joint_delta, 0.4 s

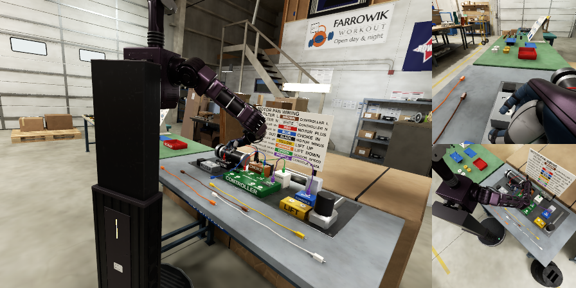R joints 29 52 -43 72 115 -77 -47, 389 -231 146, -53 37 -77, 57 82 1, 15, tips 13 20 104, 13 59 105, 5 36 62, -9 34 55, -18 32 50. Torso joints 883. Base. Camera -670 -589 463, 90 37 -24, 39 -92 8

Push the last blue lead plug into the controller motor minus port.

R500500500500500500500501t500500500i500500500m500500500r500500500l501500499 B499497515
